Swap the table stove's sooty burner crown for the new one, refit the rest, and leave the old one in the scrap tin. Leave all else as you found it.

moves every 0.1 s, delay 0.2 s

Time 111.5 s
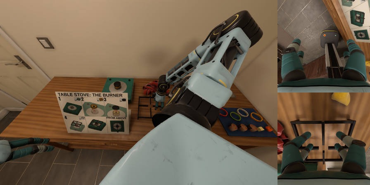C551 R535647345501600499494499400058t519463631i519537631m481537631r481463631e572527329 L412589253500600501562500579112t519566631i519434631m481434631r481566631e392566186 E448550

R501508499t500505500i500495500m500495500r500504500
R500511499t500510498i500486497m500485496r500514496
R500513499t500505500i500496500m500495500r500505500
R500513498t500502500i500498500m500498500r500502500
R500512499t500512496i500483494m500483494r500517494
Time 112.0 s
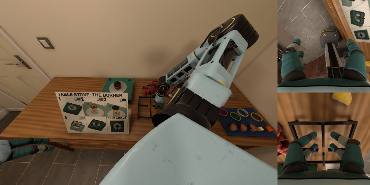C551 R535650345501600499494499400025t519479630i519521630m481520630r481480630e572530331 L412589253500600501562500579112t519566631i519434631m481434631r481566631e392566186 E448550

R500509498t500500501i500500501m500499500r500500501
R500506499m500503501
Rt500494502r500491503
R500502499i500504501r500496501
hold
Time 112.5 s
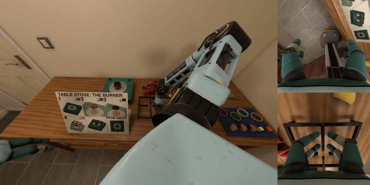C551 R535654345501600499494499400024t519480631i519520631m481519630r481481631e572534332 L412589253500600501562500579112t519566631i519434631m481434631r481566631e392566186 E448550

hold
hold
Rt500505500i500495500m500496500r500505500
R501499499
Rt500505500i500495500m500496500r500505500
Rt500505500i500495500m500496500r500505500
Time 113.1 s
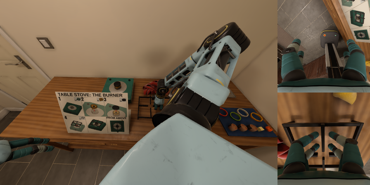C551 R535654345501600499494499400019t519483631i519518631m481518631r481482631e572534332 L412589253500600501562500579112t519566631i519434631m481434631r481566631e392566186 E448550

Rt500505500i500495500m500496500r500505500
Rt500505500i500495500m500496500r500505500
Rt500505500i500495500m500496500r500505500
Rt500499500i500495500m500496500r500503500
Rt500499500i500495500m500496501r500499500
